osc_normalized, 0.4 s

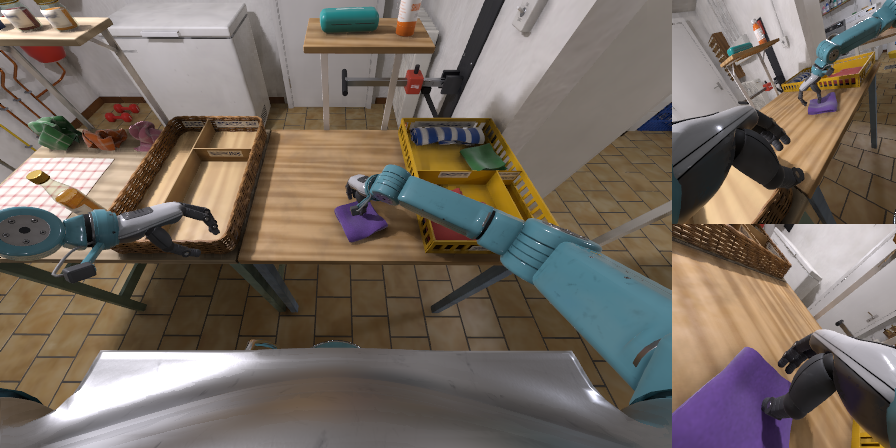R 558 -62 32, 5 2 -100, 92 39 5, 51, tips 15 11 124, 21 77 125, 4 77 125. L 355 282 162, -2 -40 -92, -84 51 -20, 41, tips 15 -19 125, 21 -75 125, 4 -75 125. Base. Head 0 57. Camera 126 0 582, 54 0 -84, 0 -100 0

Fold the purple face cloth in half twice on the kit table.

[0.001, -0.001, 0.039, 0.000, 0.000, 0.000, -0.04, 0.002, 0.037, 0.006, 0.000, 0.000, 0.000, 0.000, 0.000, 0.000, 0.000, 0.000, 0.000, 0.000, 0.000, 0.000, 0.15, 0.000, 0.000, 0.000, 0.000, 0.000, 0.000, 0.000, 0.000, 0.000, 0.000, 0.000, 0.000, 0.000, 0.000]
